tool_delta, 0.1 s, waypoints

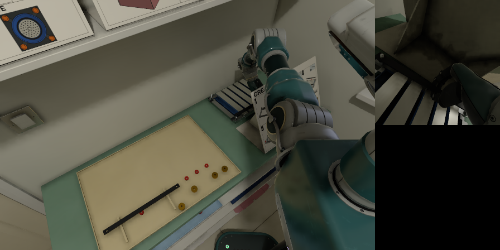R 323 746 775, 0 100 1, 57 0 -82, 10, tips 16 33 124, 24 59 126, 6 59 125, -10 43 55, -22 42 51. Base. Camera 1649, -5 76 65, 100 7 0

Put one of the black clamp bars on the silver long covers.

R499499501500501500490t502522492i498489496m499491496r500499501l501499501 B500500500
